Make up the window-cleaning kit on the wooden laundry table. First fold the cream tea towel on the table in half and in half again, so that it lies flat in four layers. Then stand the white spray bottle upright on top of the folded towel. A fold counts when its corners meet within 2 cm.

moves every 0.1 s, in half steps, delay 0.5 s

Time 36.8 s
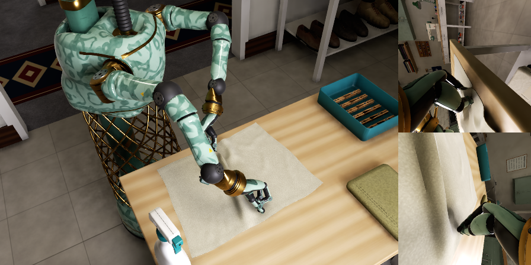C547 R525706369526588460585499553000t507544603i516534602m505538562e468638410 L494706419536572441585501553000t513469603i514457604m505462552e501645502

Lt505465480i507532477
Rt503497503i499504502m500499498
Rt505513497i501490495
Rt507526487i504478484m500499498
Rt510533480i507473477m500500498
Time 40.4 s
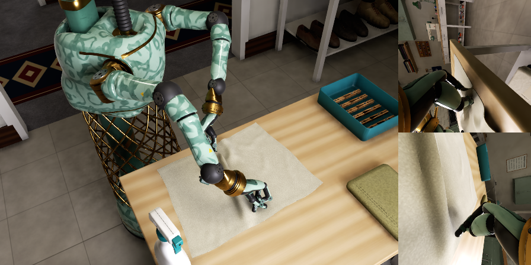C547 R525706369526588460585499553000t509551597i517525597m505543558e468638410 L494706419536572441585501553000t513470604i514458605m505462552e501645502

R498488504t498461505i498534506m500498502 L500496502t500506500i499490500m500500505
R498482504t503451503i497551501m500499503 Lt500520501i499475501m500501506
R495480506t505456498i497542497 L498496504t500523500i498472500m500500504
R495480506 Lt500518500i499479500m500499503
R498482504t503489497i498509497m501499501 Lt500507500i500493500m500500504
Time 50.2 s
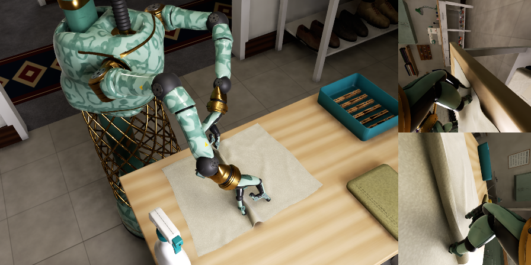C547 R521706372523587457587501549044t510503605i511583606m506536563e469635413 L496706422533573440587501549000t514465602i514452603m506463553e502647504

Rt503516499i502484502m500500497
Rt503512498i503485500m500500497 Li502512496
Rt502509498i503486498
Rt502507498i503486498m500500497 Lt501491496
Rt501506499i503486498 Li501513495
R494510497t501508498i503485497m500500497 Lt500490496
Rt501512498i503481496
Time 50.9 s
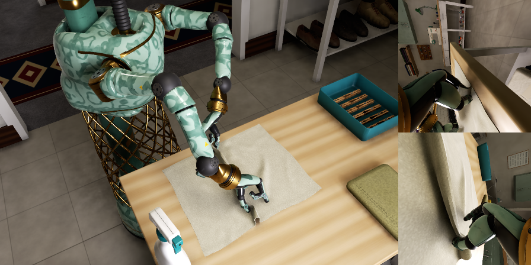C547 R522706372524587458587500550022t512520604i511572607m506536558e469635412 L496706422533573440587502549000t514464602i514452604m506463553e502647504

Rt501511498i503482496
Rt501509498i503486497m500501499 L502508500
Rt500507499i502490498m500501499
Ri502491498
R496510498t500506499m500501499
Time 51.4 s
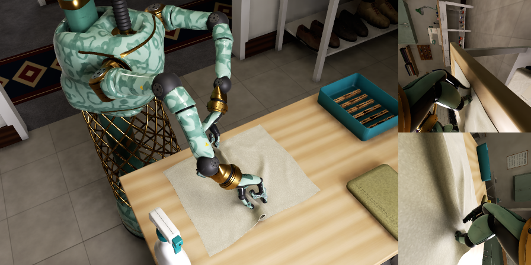C547 R522706373524587458587500549004t514532601i512560604m506536555e469635412 L496706422532573440587502549000t513465602i514452604m506463553e502647504

Rt500507498i501490497 L500508498
Ri501489497
R496510498i502489497
Rt501507497i502488497
Rt501508497
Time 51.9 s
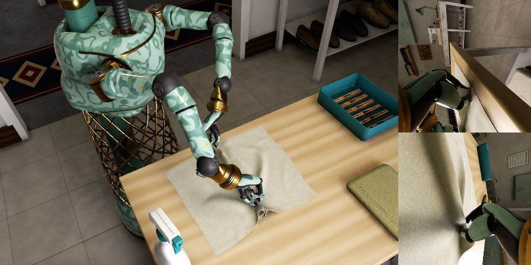C547 R522706372524587458587500549000t514539601i513552603m506537553e469634413 L496706422533573440587502549000t513465602i514452604m506463553e502647504

Ri502488496
Ri502487496
Rt500509496 L500502498t501491496i502512495
Lt500499499i501504498m500501502
L502500498t500510502i500494501m500501506
L502500500500500502500t499515502i499488501m499500508
L502500500t500516502i499487502m499500507
L504500502t500511501i499492501
L504500502t500507500m500500502
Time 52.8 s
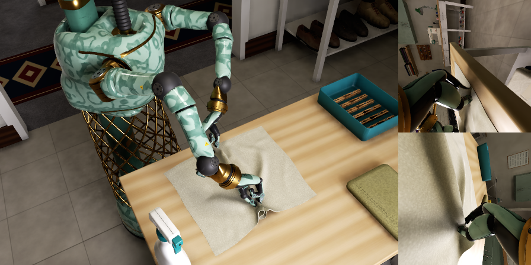C547 R522706373524588458587500550000t514539602i513552604m506538553e469634413 L496706422533573440587501549000t513465602i514453604m506463553e502647504

L504500502t500504500
L504502500t500500501
Lt500498500i500501500
L500504500
L500506500
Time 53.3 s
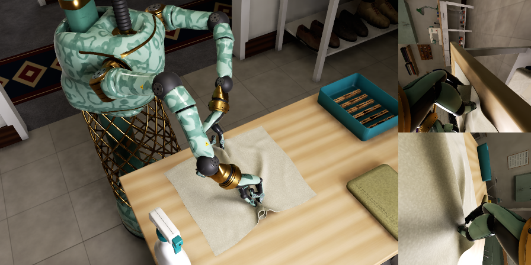C547 R522706373524588458587500550000t514539602i513552604m506538553e469634413 L497706422532573440587502549017t513481604i513440605m505464562e503647505

L498508500t501498500
L498510498t502498500
hold
hold
L500510498t503495500i501506500
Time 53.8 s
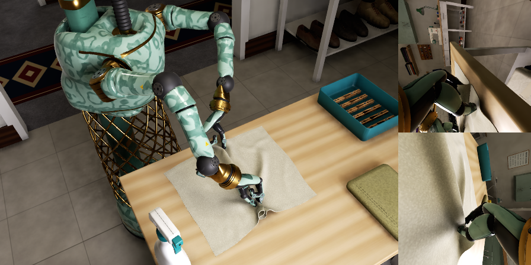C547 R522706373524588458587500550000t514539602i513552604m506538553e469634413 L498706423532573440587502549017t511481604i513441606m505463562e503647506

L502510498t502495500
L504510500
L506510501t502495500i501508499
Rt501509496 L506510501t502495500i501510499
L508510501
R496510496 L508510501t502496500
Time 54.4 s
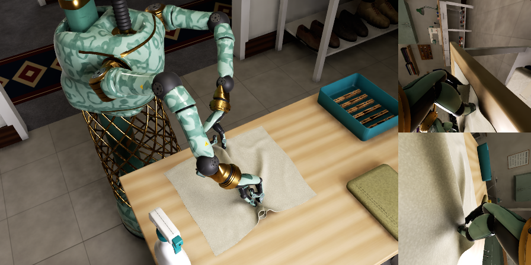C547 R522706373524587458587500549000t514539602i513552604m506538553e469634413 L498706423532573439587503549015t510479604i512441606m505463562e503648506

L506510501t502496500i502512499
L506510501t502496500
L508510501t502496500i502513498
L508512503t501496500i502515498
L506512503t501496500
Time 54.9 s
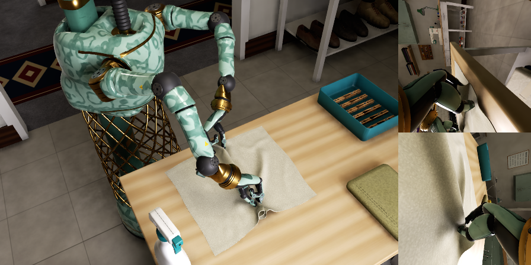C547 R522706373524587458587500550000t514539602i513552604m506538553e469635413 L499706423532573439587503549009t511474604i512441607m505463562e504648507

L506512501t501496500i502515497
Lt501496500i502516497
L504510500t501495500i502516497
Lt501495500
Lt501495500
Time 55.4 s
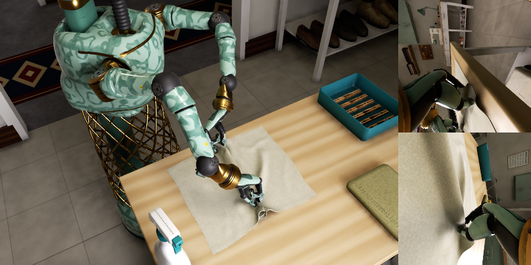C547 R521706373524588458587500550000t514539602i513552604m506538553e469635413 L500706424531573439587503549002t511469604i512445608m505463562e504649507

Lt502493500i501506499
Li501508498
L502512500t503488495i503515495m500500499
Lt503480492i504523490m500500497
Lt504478491i505526489
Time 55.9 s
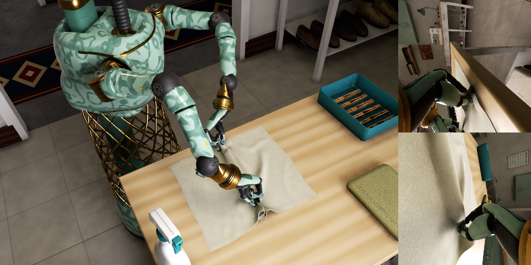C547 R522706373524588458587500550000t514539602i513552604m506538553e469635413 L501706424532573439587503549000t511466605i513453606m505463562e504649507

Lm500500497
Lm500500497
hold
R498504498 L502504500502500500500m500500497
R498482498498498502500 L502482500499500506500
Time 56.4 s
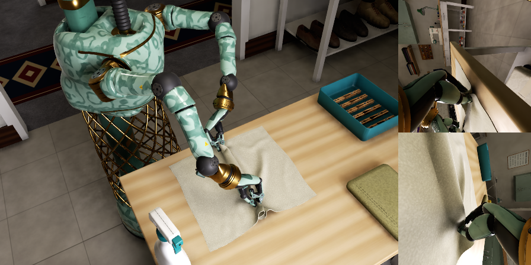C547 R521706373524588458587500550000t514539602i513552604m506538553e469635413 L501706424532573439587503549000t511464605i513453606m505463560e504649507

R496456498498496500500 L502456500495500512500m500500498
R496434504498494498500t500507498i502490497 L498434504493500513500t503482493i504521491m500500498
R493424507498494498500t500502500i501495499 L491426505492502515500t503487496i503516494m500500498
R491424505498494500500t500501500i501496499 L490426503492502517500i503515495m500499498
R494432497496494500500t500503499i501494498 L485432490490500519500t503486495i503517493
R493444487494492499500t499502499i500495498 L467444468490500521500t502485495
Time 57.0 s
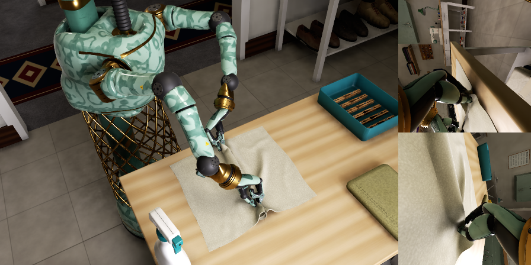C547 R522704371523588458586501550000t514539602i513551604m506538553e468631414 L502704423529574439587506549000t511465605i513454606m505463556e504647509

R488456479494490499500 L451456451490502523500t501487496i500515494
R485464472494490497500 L441464444488502523500t501486496i500516494
R483466472492492497500t500503499i501495499 L435466445487500525500t501485495i500518493
R474462477490492499500 L435464449487500529500t501483494i499519492
R468458481486490499500 L438458453487500531500t504481493i504520491
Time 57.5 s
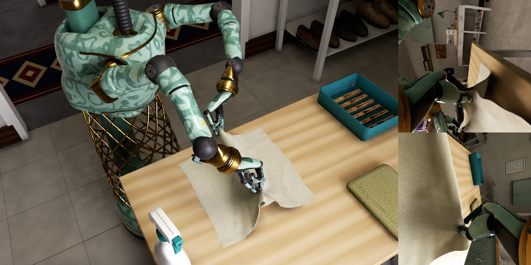C547 R521684371527586457583501555000t514538603i514551605m506538553e464623416 L499685422517572433585524547000t513465606i516454606m505462553e504641510

R464454480482488500500 L438456459487500533500t504478491i504522490
R460454482480490502500 L440456462489500533500t504477491
R461456484479492504500 L446458462491500533500
R463462484481494506500 L451460467491500529500
R469468489483494506500 L458468474494500523500
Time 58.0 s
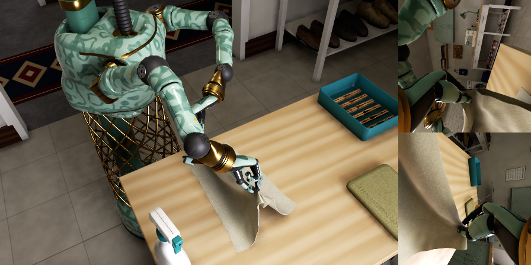C547 R515672362533582452577506563000t514538603i513551605m506538553e460619413 L480673404497567426575551542000t510465606i514455606m505462553e499646499

R479476494487496505500 L470476481494500517500
R488488499494498503500 L485488492t506479492i503520491
R496496502498500502500 Lt506483494i503517493
L497500506t505488496i501512495
L497500506
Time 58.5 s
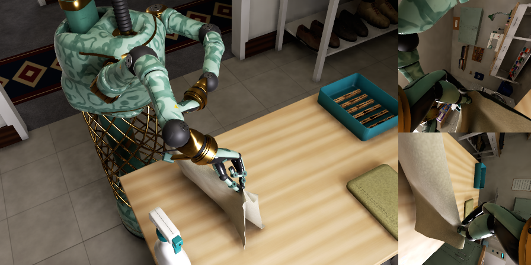C547 R506661357534574442571520567000t514538603i513551605m506538553e455614415 L465661393479557421557573538000t508465605i514457606m505462553e493650490

Li502511496
R498500504
hold
hold
hold
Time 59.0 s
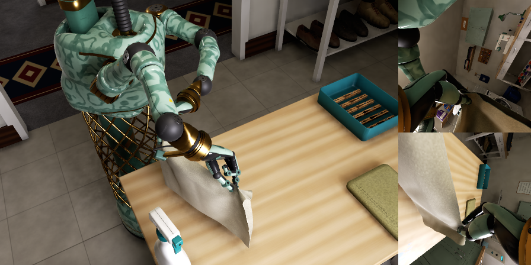C547 R505659356533572440571523567000t514538603i513551605m506538553e455613415 L463660392477555420554576536000t508467605i514458605m505462553e492651489

hold
hold
hold
hold
hold
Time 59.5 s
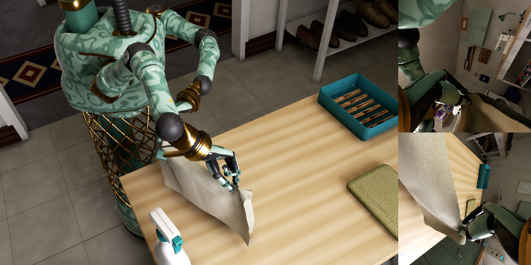C547 R505659356533572440571523567000t514538603i513551605m506538553e455613415 L463660392477555420554576536000t508467605i514458605m505462553e492651489

hold
hold
hold
hold
hold
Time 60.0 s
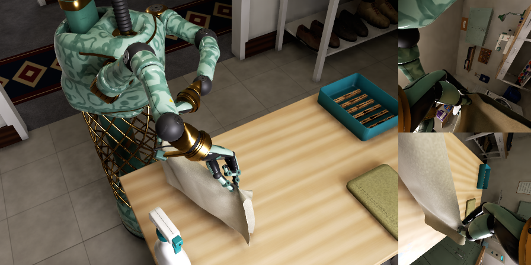C547 R505659356533572440571523567000t514538603i513551605m506538553e455613415 L463660392477555420554576536000t508467605i514458605m505462553e492651489

hold
hold
R505518515 L502518516
R513538526498500500500 L509536527500502502500
R524546537492502501500 L522542538503504506500
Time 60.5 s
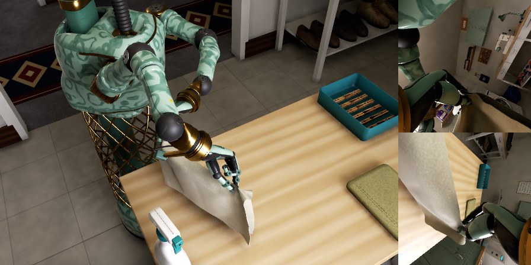C547 R505659356533572440571523567000t514538603i513551605m506538553e455613415 L463660392477555420554576536000t508467605i514458605m505462553e492651489

R532548545487504505500 L532546545509508509500
R537548552487504507500t500505498i501494498 L537546548513510511500t506485496i502512495
R539548552485504509500t500507497i501492497e534518538 L541548550515510514500t506483495i502513494
R537552550487504507500t500503499i501496499 L539550548515508512500t506482494i503515493
R537554550491504505500t500504499i501495499 L538550546515506508500t506480493i502517492
R537554548493504505500t500503499i501496499 L538552546517506506500t506479492i502519491
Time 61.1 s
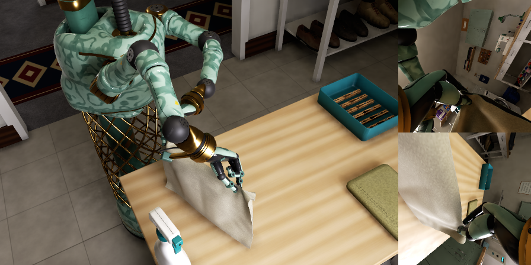C547 R509667361532570436571527565000t514538603i513551605m506538553e459614422 L467668398473556421553577537000t508467605i514458605m505462553e497657495

R537554548496502504500 L538554546517506506500t506481493i502517492
R535554548496502504500t499504499i500495498 L534552544516506504500t506483494i502515493
R534552546e520532504 L534550542516506502500t507481493i503517492
R532550543498500502500e515528491 L532550541516506502500t507479492i503519491
R528548539498500502500t500505498i501494498e517534496 L528548539516504502500t506481493i502517492
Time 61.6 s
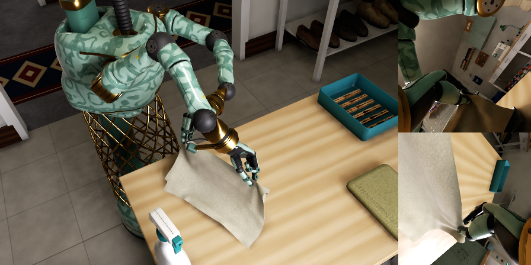C547 R520682374524565428572538558000t514538603i514551605m506538553e468619433 L478682410462563432548576543000t508465605i515457605m505462553e501661502

R528542539498500500500t500504499i501495499e518536500 L528540539512504501500t507480492i504519491
R526534537498500500500e517538508 L526532537508502501500t507481493i503517492
R521522532 L523522532t506483494i502515493
R515514526i501494498 L515514528t506485496i502513495
R507506515 L506506517t506488497i502511496
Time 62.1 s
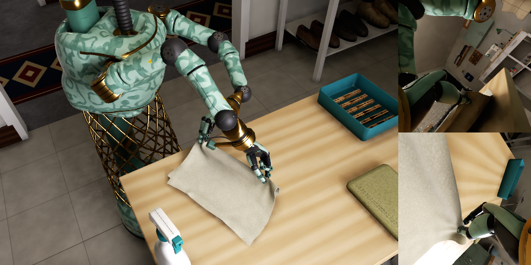C547 R531698386520563425571543555000t514538603i513551605m506538553e473627435 L489698423456571445548570553000t507465605i514458605m505462553e501665504

R497502506t500505498i501493498
L494498503502502498500t505488497
hold
L496498504500500500500
hold
